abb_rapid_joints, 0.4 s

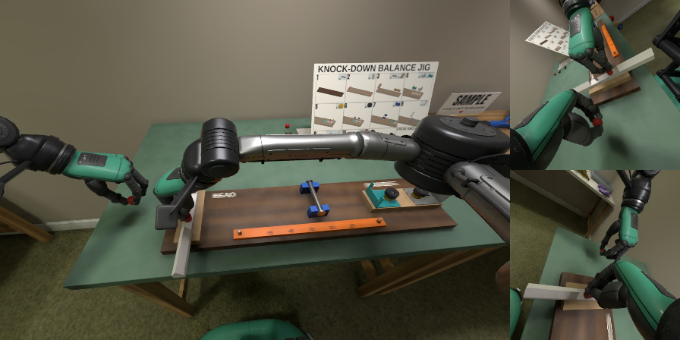R joints 89 23 -86 116 -115 61 -149, 369 122 86, 0 0 -100, 41 91 0, 0, tips 16 50 121, 26 46 124, 5 49 123, -10 43 56, -22 41 51. L joints 92 83 -88 114 116 -61 -52, 420 259 79, 0 -1 -100, -27 96 0, 9, tips 15 -35 124, 24 -57 125, 6 -60 125, -10 -43 56, -22 -42 51. Torso joints 235. Base. Head -5 38. Camera 144 -7 438, 70 -7 -72, -9 -100 1
T_ROB_R: MoveAbsJ [89.2,22.9,-86.2,116.1,-114.6,61.1,-149.3], vmax, fine, tool0;
T_ROB_R: g_MoveTo 0.0;
T_ROB_R: Set_thumb [16.0,50.5,121.2];
T_ROB_R: Set_index [25.8,46.3,124.0];
T_ROB_R: Set_middle [5.4,48.6,123.5];
T_ROB_R: Set_ring [-9.7,42.5,56.0];
T_ROB_R: Set_little [-21.7,41.5,51.0];
T_ROB_L: MoveAbsJ [91.5,83.4,-88.3,114.4,116.1,-60.7,-51.9], vmax, fine, tool0;
T_ROB_L: g_MoveTo 8.7;
T_ROB_L: Set_thumb [15.1,-34.8,123.9];
T_ROB_L: Set_index [23.8,-57.0,124.8];
T_ROB_L: Set_middle [5.9,-60.0,124.8];
T_ROB_L: Set_ring [-10.2,-42.8,56.3];
T_ROB_L: Set_little [-22.2,-41.8,51.1];
Set_torso [235.1];
Set_base [0.0,0.0,0.0];
Set_head [-5.1,37.9];

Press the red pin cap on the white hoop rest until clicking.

T_ROB_R: MoveAbsJ [88.8,23.0,-86.7,116.0,-115.2,60.8,-149.3], vmax, fine, tool0;
T_ROB_R: Set_thumb [19.0,71.5,109.2];
T_ROB_R: Set_index [19.8,36.3,119.1];
T_ROB_R: Set_middle [4.9,37.6,117.0];
T_ROB_R: Set_ring [-9.8,42.7,55.7];
T_ROB_R: Set_little [-21.1,40.8,51.7];
T_ROB_L: MoveAbsJ [91.5,83.4,-88.3,114.3,116.2,-60.7,-52.0], vmax, fine, tool0;
T_ROB_L: g_MoveTo 0.0;
T_ROB_L: Set_thumb [16.0,-44.5,120.9];
T_ROB_L: Set_index [22.8,-50.9,122.8];
T_ROB_L: Set_middle [5.7,-55.5,122.8];
T_ROB_L: Set_ring [-10.4,-43.0,56.2];
T_ROB_L: Set_little [-22.0,-41.8,51.0];
Set_base [0.1,0.0,0.0];
